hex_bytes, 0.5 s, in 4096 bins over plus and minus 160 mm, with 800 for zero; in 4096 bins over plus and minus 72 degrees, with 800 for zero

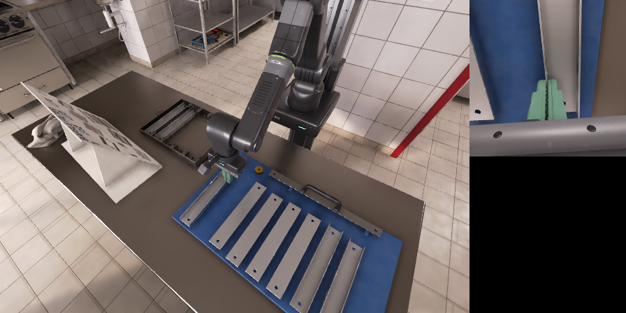R -34 597 391, 0 100 0, -82 0 58, 1. Base. Camera 1510, -2 78 63, 100 2 0

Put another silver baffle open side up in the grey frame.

7F27FD571800800800FFF800800800
